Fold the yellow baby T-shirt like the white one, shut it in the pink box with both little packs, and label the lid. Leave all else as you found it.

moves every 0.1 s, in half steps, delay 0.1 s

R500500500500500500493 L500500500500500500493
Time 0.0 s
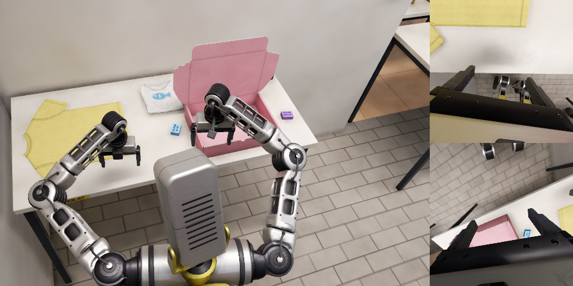C550 R518741451500600500401500488110e576718422 L441773447500600500599500512110e400742392

R496500505503500501500 L501490502504500500500
R490502510510500501488e498492497 L501476506510500501481e496476493
R480502518517500502500e498482492 L502460512515500503500e496456489
R474500524523500503487e496474489 L503446517520500503468e497452486
R470498528524500502500e493472488 L500438521524500502500e499462487
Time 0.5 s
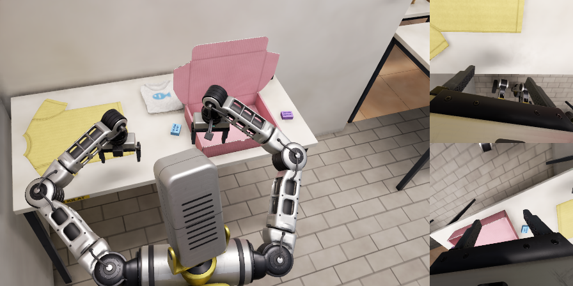C550 R515741454499600509401500488078e576716422 L441767449499600508599500512098e400737391

R469498531525500504488e490474487 L500436521525500504483
R468498532525500504500e490480490 L500434521527500503500
R468500532525500504494 L501434522527500503494
R474498526523500503500 L499444519523500503500
R483500519517500502500 L501460513515500503500
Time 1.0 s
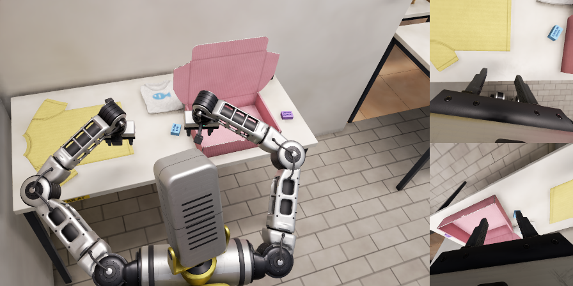C550 R507741462496595531401500488060e573710419 L441750455496595532599500512060e400729389

R490498510510500501500 L502476508510500501500
hold
hold
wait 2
R482514480500500500493 L488510479493494499493
R463526463500500500485 L476520458486488496485
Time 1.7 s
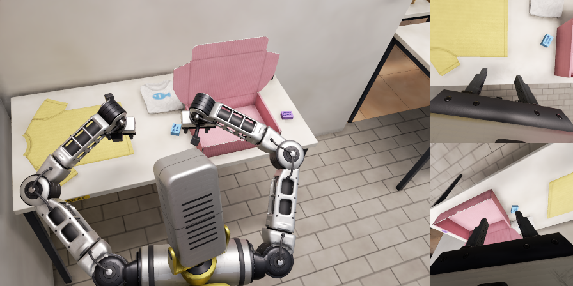C550 R505740464496593537401500488060e572710419 L442745456496593537599500512060e400727388

R456532454 L469524449484484495500
R458530455500500500493 L471524450485484497493e478498469
R458532455 L474524450485484497500e478492464
R460530458 L475524452486486496500e480492465
R474518474 L485516469490492499500
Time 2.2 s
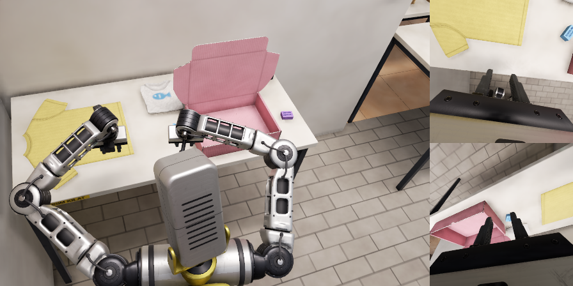C550 R494748453496593537401500488038e566711420 L435751444494597524597500526038e394728381

hold
L500500500
hold
R500500500
hold
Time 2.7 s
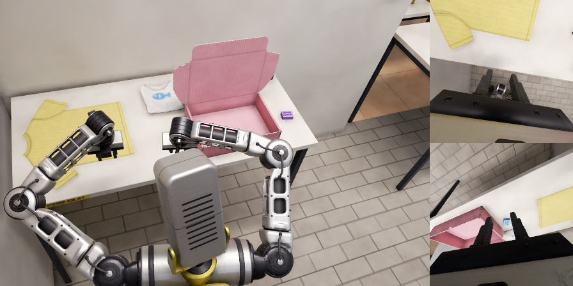C550 R491751450496593537401500488038e564711420 L433753440494598520596500529038e393727378

B503500500
B513500500
B528500500
B542500500
B552500500
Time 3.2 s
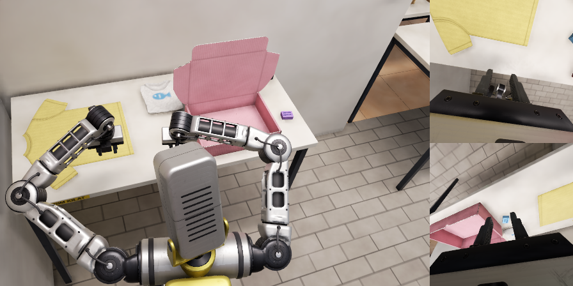C550 R490750457496593537401500488038e563711425 L432753447494598520596500529038e392727384

B559500500
B561500500
B559500501
B552500501
B543500500
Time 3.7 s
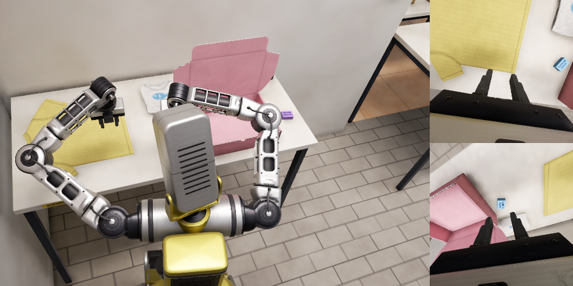C550 R486751489496593537401500488038e560711456 L428754479494598520596500529038e388727414

B531500500
L501498497 B517500500
B504500504
B499500514
B499500529
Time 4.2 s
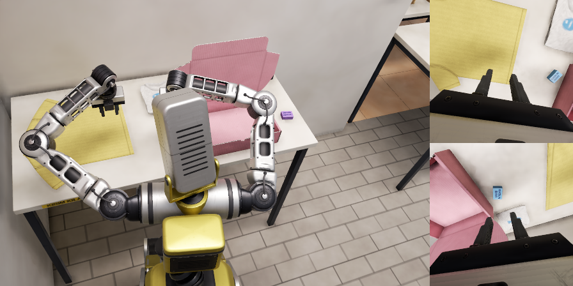C550 R484751500495593537401500487038e557711470 L425753489493598520595500530038e386727428

B500500544
R497500499 L497502499499498498500 B500500556
L498500497 B500500565
R497500499 B501500571
B501500573
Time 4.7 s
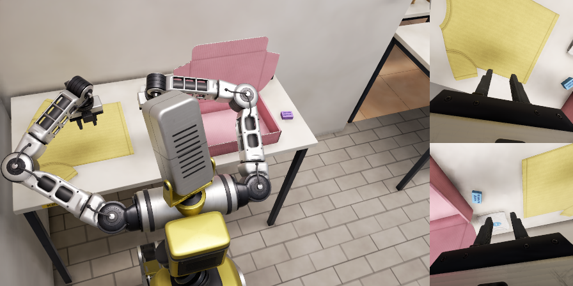C550 R462751493488593536405500468038e542711477 L407753471490598518587500549038e381727406

B500500570
B500500564
B500500555
B500500543
R503500501 B500500529
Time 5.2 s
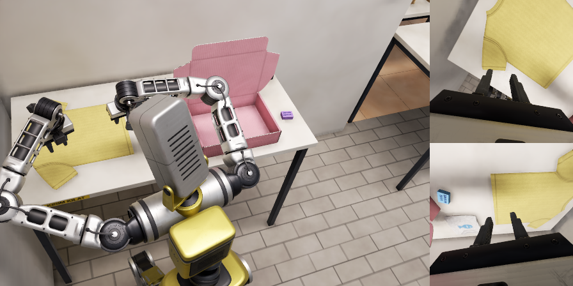C550 R437751480480593532416500446038e518711484 L389753446486598515573500568038e379727375

L501500502 B500500514
R502500503 L502500503
hold
hold
hold
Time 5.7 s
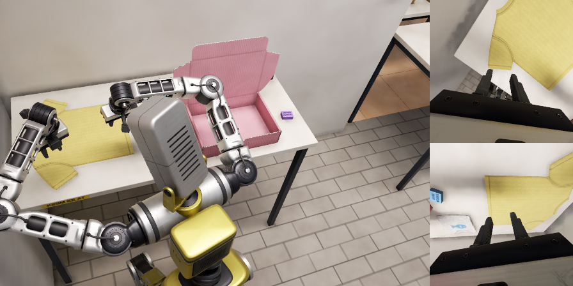C550 R434751478479593531418500443038e513711485 L387753442486598515571500571038e380727369

R502516499496504498500 L499514498499498498500
R506534499491506496500 L498530497495496496500
R508554498487510493500 L497550495494496494500
R508564498483514491500 L500560496493494492500
R509568495481514490500 L501564493493494492500
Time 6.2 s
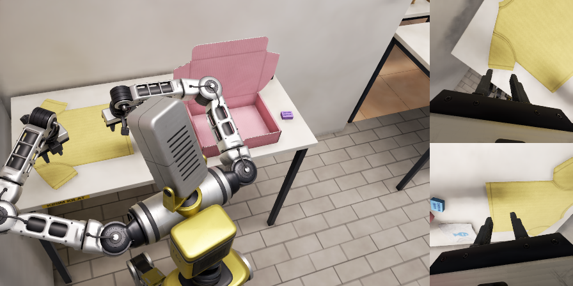C550 R436759477484595525414499448038e512714486 L387761441489599511569500572038e379730368

R509570495481514490500 L502564492493494492500
R510570497482514492500 L502564492493492492500
R510570497482514492500 L502564495493492492500
R509570495481514490500 L502564495492494491500
R506566494482514489500 L503560494492494491500
